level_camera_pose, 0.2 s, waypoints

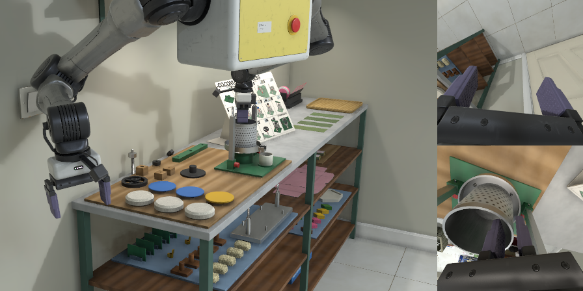R 97 492 2070, 0 100 0, -5 0 100, 20. L -276 439 1076, 7 100 6, -86 9 -50, 94. Base. Camera 668, 0 28 96, 100 -2 0
R524623768500600500495500600020 L431610519507600506414509450094 B500500500

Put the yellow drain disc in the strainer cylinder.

R525611752499600500495500600064
